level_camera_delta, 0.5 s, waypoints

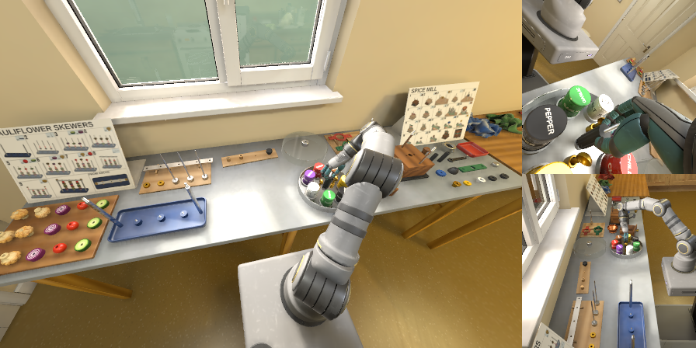R 284 547 462, -1 100 -1, -97 -2 -23, 18, tips 13 25 104, 18 56 105, 3 54 105. Base. Camera 636, 0 75 66, 100 0 0

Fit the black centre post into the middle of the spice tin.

R500503500500500500485t501515495i499490497m500494498 B500500500
